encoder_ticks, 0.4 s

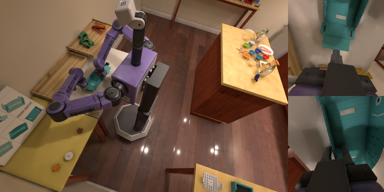R joints 101 17 54 109 -73 -65 16, 387 -29 813, 1 0 -100, 100 2 1, 35. L joints 91 53 74 118 -70 -91 7, 423 174 873, 0 0 -100, -100 -5 0, 0. Torso joints 756. Base. Camera -180 543 1865, 11 -49 -86, -89 -43 13
3198,2238,2664,3290,1219,1305,2231,35,3079,2645,2888,3396,1246,1013,2123,0,756,0,0,2048

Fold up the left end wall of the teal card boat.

3189,2235,2662,3281,1217,1309,2223,36,3058,2591,2918,3375,1245,1061,2132,0,757,0,0,2048
